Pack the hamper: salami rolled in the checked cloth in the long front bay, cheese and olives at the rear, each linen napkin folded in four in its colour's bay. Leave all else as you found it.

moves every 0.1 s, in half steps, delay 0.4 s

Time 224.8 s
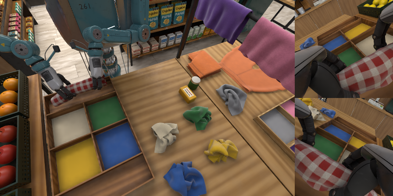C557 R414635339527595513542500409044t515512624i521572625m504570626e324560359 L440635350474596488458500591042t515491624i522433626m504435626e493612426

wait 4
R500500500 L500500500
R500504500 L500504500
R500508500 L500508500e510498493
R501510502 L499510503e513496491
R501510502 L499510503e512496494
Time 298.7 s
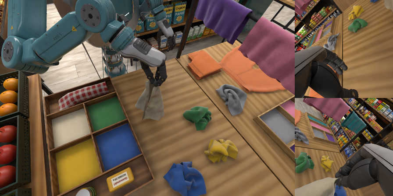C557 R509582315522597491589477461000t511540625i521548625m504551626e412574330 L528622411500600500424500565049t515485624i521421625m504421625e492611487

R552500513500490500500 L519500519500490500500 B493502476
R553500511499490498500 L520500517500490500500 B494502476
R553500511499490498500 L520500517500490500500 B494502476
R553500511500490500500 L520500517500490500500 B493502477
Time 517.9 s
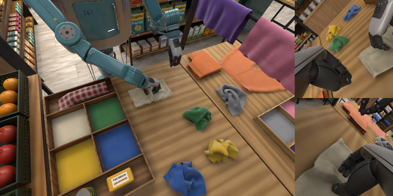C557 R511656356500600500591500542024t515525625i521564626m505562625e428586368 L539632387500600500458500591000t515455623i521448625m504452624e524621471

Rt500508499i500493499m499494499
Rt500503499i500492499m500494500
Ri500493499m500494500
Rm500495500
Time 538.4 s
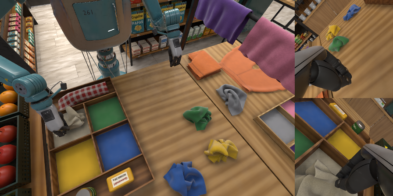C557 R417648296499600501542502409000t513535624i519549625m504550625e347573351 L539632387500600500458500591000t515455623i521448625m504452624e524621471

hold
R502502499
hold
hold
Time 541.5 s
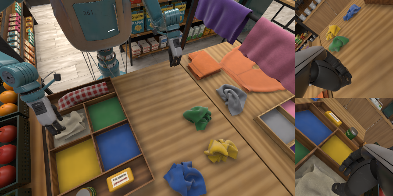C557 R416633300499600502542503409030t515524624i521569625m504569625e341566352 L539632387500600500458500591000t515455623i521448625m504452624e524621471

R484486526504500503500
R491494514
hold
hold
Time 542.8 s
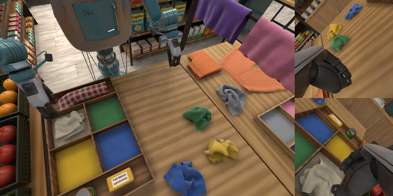C557 R415620310497600506542507409038t515521624i521573625m504573625e338560353 L537633387501600499453501588011t515465624i521440625m504439625e521622471

R555480505496502497500 L487504505498486496500
R556482504497506499500 L487504505498488496500
R559482505497506499500 L485504506497488499500
R560484507497506499500e555490480 L488504506497486499500
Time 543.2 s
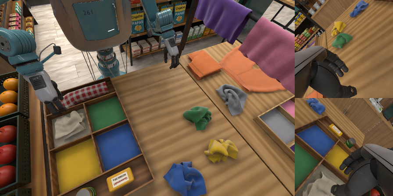C557 R426613311498600504542504409038t515520624i521573625m504573625e346559348 L535633389502600497445504583037t515479625i521427625m504427625e517624472

R560486507497506499500 L488504506496486497500
R558490508497506499500 L487502505496488497500
R549494508497506499500 L488502504499490498500
R537498506497504499500 L492502502500492500500
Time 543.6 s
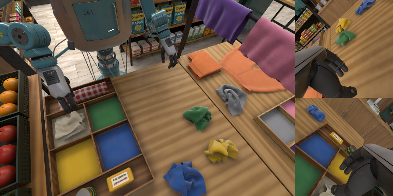C557 R439609312499600502539502408038t515520624i521573625m504573625e358558344 L532634390504600495437506577038t515480625i521427625m504427626e513626473

R519500501
L498500501
hold
R501500502
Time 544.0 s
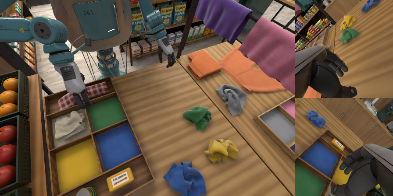C557 R450607313500600501534501406038t515520624i521573625m504573625e369558342 L529635391506600494430508571038t515480625i521427625m504427626e509627473

hold
L497500499 B500500501
L496500497 B501500502
L495500496499502498500 B501500504
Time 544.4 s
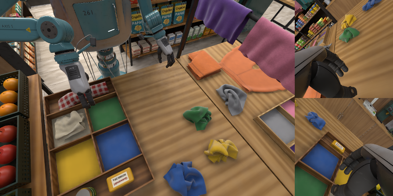C557 R452607313500600500534500406038t515520624i521573625m504573625e369558342 L529635391506600494430508571038t515480625i521427625m504427626e509627473

L493500495 B502500505
L491500496500502500500 B502500507
L489500492500504500500 B503501508
L486500490500506500500 B503501510
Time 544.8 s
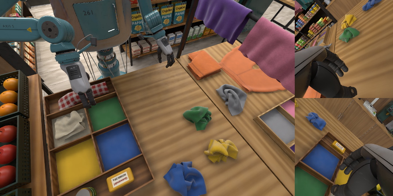C557 R453607313500600500535500406038t515520624i521573625m504573625e370558341 L529635391506600494430509571038t515480625i521427625m504427626e509627473

L486500490 B503501511
L483500489500504500500 B504500512
L482500487500506500500 B504500514
L481502485501508502500 B505501515
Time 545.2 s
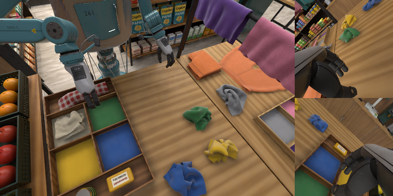C557 R457607313500600500537500407038t515520624i521573625m504573625e374558339 L529635391507600494430509571038t515480625i521427625m504427626e509627473

L479502486501508502500 B505501516
L476500485500508500500 B505501517
L473498483500508500500 B506501519
L473500483498508501500 B506501519
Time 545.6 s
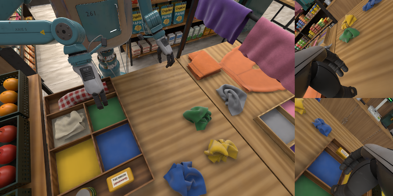C557 R464607313500600500541500409038t515520624i521573625m504573625e380558335 L529635391506600494430509571038t515480625i521427625m504427626e508628472

L474502480498508501500 B506501520
L470500482500508500500 B507501521
L470500482500508500500 B507501522
L471500479500510500500 B507501522
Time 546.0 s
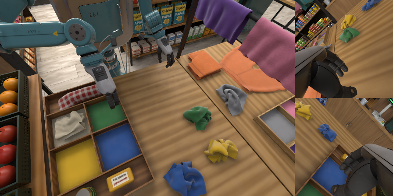C557 R473607313500600500546500411038t515520624i521573625m504573625e387558332 L529635391506600494430508571038t515480625i521427625m504427626e508628472

L469500480500510500500 B507501523
L468500478500510500500 B507501523
L468500478500510500500 B507501523
L468500478500510500500e499500485 B507501523
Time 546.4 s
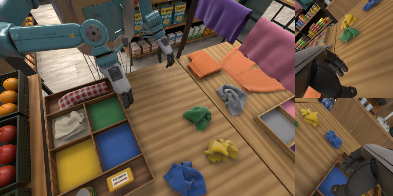C557 R486607314500600500552500415038t515520624i521573625m504573625e399558326 L529635391506600494430509571038t515480625i521427625m504427626e506629472

L467500479500510500500e500500487 B508501524
L467500479500510500500 B508501524
L468500478500510500500 B507501524
L468500478500510500500 B507501523
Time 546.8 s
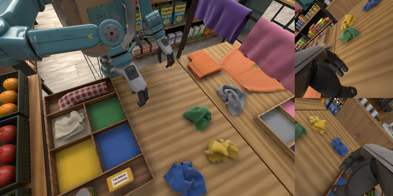C557 R498607317500600500558500419038t515520624i521573625m504573625e411558321 L529635391506600494430509571038t515480625i521427625m504427626e506629472

L467500479498510501500 B507501523
L469500480498510501500 B507502523
L471500479500508500500 B507502522
L472500481500508500500 B507501521
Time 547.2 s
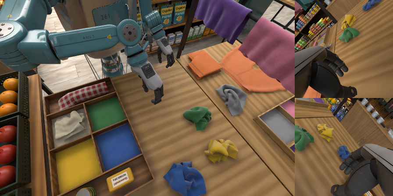C557 R510607320500600500564500423038t515520624i521573625m504573625e423558318 L529635391507600494430509571038t515480625i521427625m504427626e505629472

L470500482501510502500 B507500521
R499500498 L470500482501510502500 B507501521
L475500482500508500500 B506501520
L476500483500508500500 B505501518
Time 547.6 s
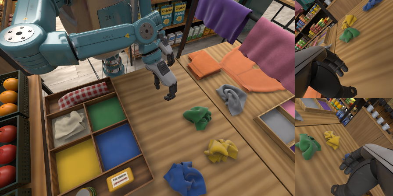C557 R522607323500600500569500428038t515520624i521573625m504573625e435558315 L529635391507600494429509570038t515480625i521427625m504427626e505629472

L476500483500508500500 B505501517
L476500485500506500500 B505501516
L482500487500506500500 B505501515
L482500487500506500500 B505500514
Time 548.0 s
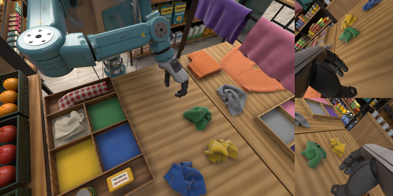C557 R531607327500600500574500433038t515520624i521573625m504573625e445558314 L529635391506600494430508571038t515480625i521427625m504427626e504629471

L483500489498506501500 B504500513
L484500490 B503501511
L486500491500504500500 B503501510
L489500492 B503500509
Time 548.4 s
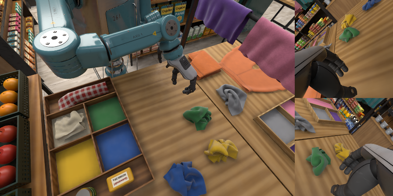C557 R538607330500600500577500436038t515520624i521573625m504573625e452558313 L529635391506600494430508571038t515480625i521427625m504427626e503629471

L491500491500504500500 B502500507
L493500495 B502500505
L495498498 B501500504
L496500497
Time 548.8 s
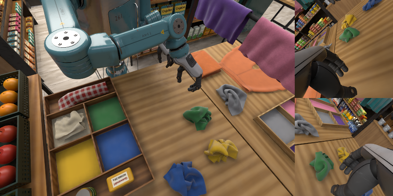C557 R543607333500600500579500438038t515520624i521573625m504573625e458558313 L529635391506600494430509571038t515480625i521427625m504427626e503629472

hold
hold
hold
hold
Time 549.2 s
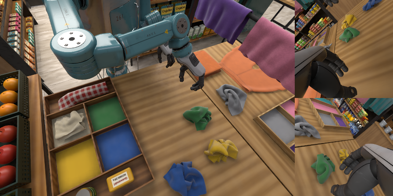C557 R546607334500600500580500440038t515520624i521573625m504573625e461558313 L529635391506600494429509570038t515480625i521427625m504427626e502629471

R500506500e500528500 L500498500
R500516500e503564501 Le503514489
R500528500e505586504 Le507522483
R502532499e507590505 Le509528477
R502534499e507588505 L500498500e508532473
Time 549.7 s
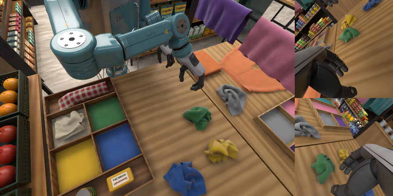C557 R545607334500600500580500440038t515520624i521573625m504573625e461560313 L528635391506600494429509570038t515480625i521427625m504427626e502629471

R500534500e508586507 Le509532470
R500532500e509580509 Le508528473
R500524500e510570511 L500500500e507522478
R500516500e509558513 L500502500e505516484
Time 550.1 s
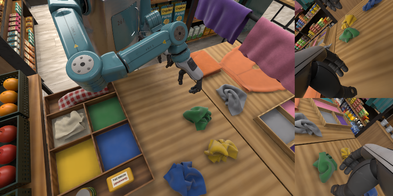C557 R546614334500600500580500440038t515520624i521573625m504573625e462579314 L529635391506600494429509570038t515480625i521427625m504427626e504635467

R498506501e507546517
Re504526512 L500500500
hold
hold
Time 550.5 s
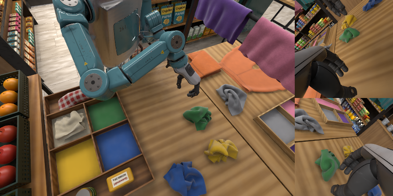C557 R546620334500600500580500440038t515520624i521573625m504573625e464595316 L529635391506600494430509570038t515480625i521427625m504427626e505640462

hold
R505504488
R511508474500498500500
R517512459500496500500
R522514450500494500500
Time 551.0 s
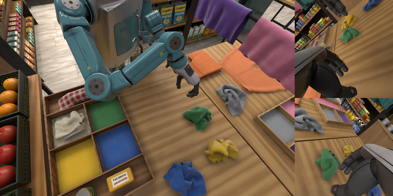C557 R545620334500600500580500440038t515520624i521573625m504573625e465598318 L529635390506600494430509570038t515480625i521427625m504427626e505640461

R524514447500494500500
R525516444500494500500
R525516444499494498500
R523516445499494498500
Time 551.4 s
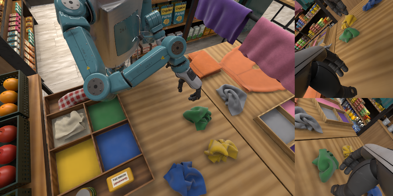C557 R548622327500600500581500441038t515520624i521573625m504573625e463597317 L529635390506600494430509570038t515480625i521427625m504427626e505640462

R523516445
R525516444500496500500
R525516444500494500500
R522514448499494498500
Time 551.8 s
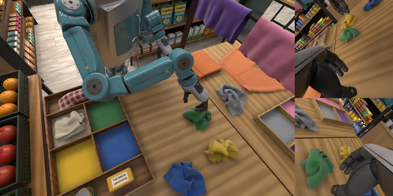C557 R554625316500600500584500445038t515520624i521573625m504573625e464596316 L529635391506600494430509570038t515480625i521427625m504427626e505640462

R518512457
R514510470499498498500
R507504483
hold
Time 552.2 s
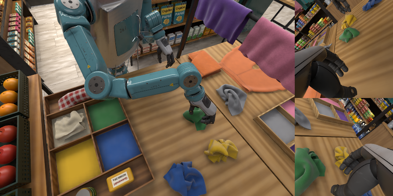C557 R558628305499600501585501448038t515520624i521573625m504573625e466595317 L529635391506600494429509570038t515480625i521427625m504427626e505640462

hold
hold
R510506502498502501500t500502500i500498500m500498500
R518514504498506501500t500506499
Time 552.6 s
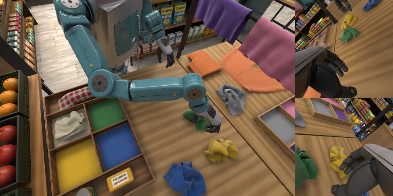C557 R561630298500600500586500450038t515520624i521573625m504573625e469594318 L529635391506600494430509570038t515480625i521427625m504427626e505640462

R528520506500512500500t500502500i500499500
R532526506500514500500
R532530506500516500500
R528532506500516500500t500499500
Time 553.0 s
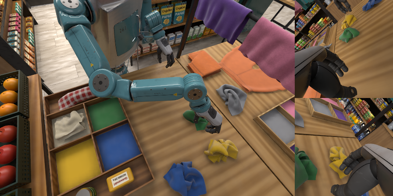C557 R563631298500600500585500448035t515522624i521572625m504572625e471594319 L529635390506600494430509570038t515480625i521427625m504427626e505640462

R525530505500516500500
R522530504499516498500
R517532502497516499500
R510536502498516501500
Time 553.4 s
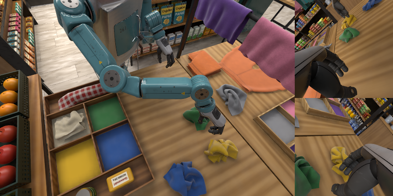C557 R569636299499600500580500440034t515523624i521572625m504571625e477594324 L529635391506600494429509570038t515480625i521427625m504427626e505640462

R506534503500514500500
R502536504500510500500
R498538505499508498500
R497538508499506498500
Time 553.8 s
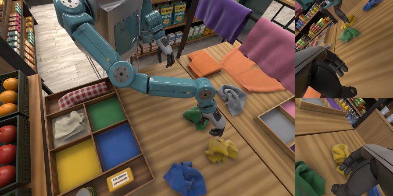C557 R573644300499600500571500429034t515522624i521572625m504571625e484595331 L529635391506600494429509570038t515480625i521427625m504427626e505640462

R497530508500506500500
R499522507
R500512504
hold
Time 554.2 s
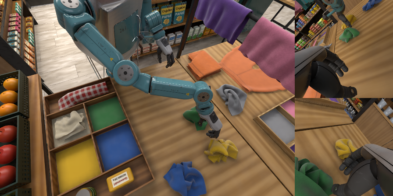C557 R573652301500600500566500425034t515522624i521572625m504571625e485598334 L529635390506600494430509570038t515480625i521427625m504427626e505640462

hold
hold
hold
R500502500
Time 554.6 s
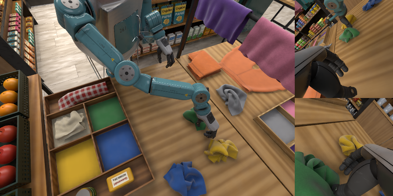C557 R573655302500600500565500424034t515522624i521572625m504571625e486599335 L529635391506600494430509570038t515480625i521427625m504427626e505640462

R500504500
R500506500
R500506500
R500506500
R500504500
R500504500
R500504500
